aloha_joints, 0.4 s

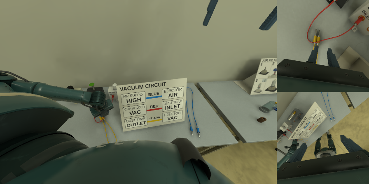R joints 147 8 -126 64 -31 100 -138, 451 -69 562, 0 0 -100, 0 -100 0, 110. L joints 59 79 -96 132 -136 77 124, 303 356 85, 16 25 -95, 86 -51 1, 30. Torso joints 493. Base. Head 24 46. Camera 103 32 602, 64 28 -72, 40 -92 0
[1.036, 1.380, -1.683, 2.302, -2.375, 1.336, 2.159, 0.27, 2.570, 0.144, -2.193, 1.115, -0.544, 1.743, -2.409, 1.00, 0.493, 0.000, 0.000, 0.000, 0.415, 0.799]

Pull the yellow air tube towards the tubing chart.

[1.019, 1.345, -1.791, 2.290, -2.433, 1.301, 2.343, 0.27, 2.571, 0.145, -2.193, 1.119, -0.544, 1.741, -2.408, 1.00, 0.494, 0.000, 0.000, 0.000, 0.414, 0.797]
